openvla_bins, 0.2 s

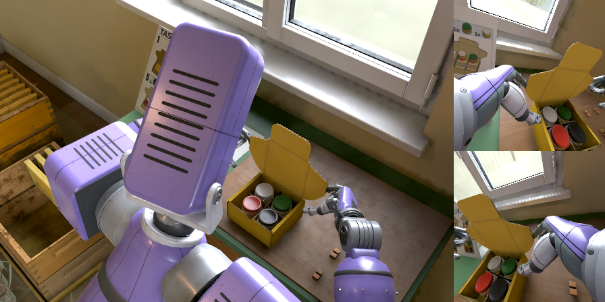R 225 122 1171, -57 8 82, 66 -54 52, 46, tips 15 5 124, 15 88 125, 7 43 74, -10 40 66. L 45 8 1281, 58 81 12, -66 54 -52, 46, tips 15 -5 125, 15 -88 126, 6 -43 74, -10 -40 66. Base. Camera 1071, 0 -69 -72

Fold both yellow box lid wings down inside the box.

126 129 126 128 128 128 122 128 128 128 128 128 128 128 128 128 128 128 128 128 128 128 128 128 128 122 128 128 128 128 128 128 128 128 128 128 128 128 128 128 128
